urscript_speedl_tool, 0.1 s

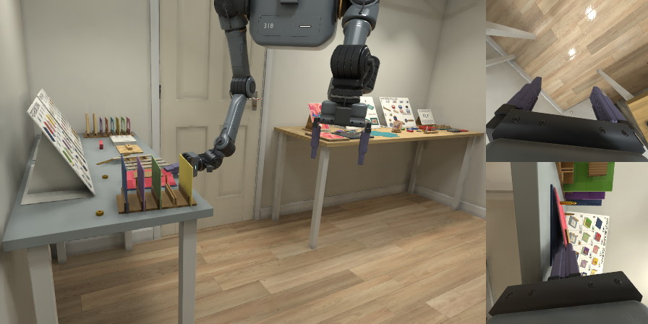R -262 369 1155, -74 7 -67, 8 -98 -19, 1. L 229 170 718, 0 100 0, 95 0 -31, 94. Base. Camera 397, 2 27 96, 100 -6 0

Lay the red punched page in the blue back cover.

speedl(in_tool([0.000, 0.000, 0.000, 0.00, 0.00, 0.00]), a=5) # right
rq_move(212) # right
speedl(in_tool([0.000, 0.000, 0.000, 0.00, 0.00, 0.00]), a=5) # left
rq_move(0) # left
set_base([0.000, 0.000, 0.00])
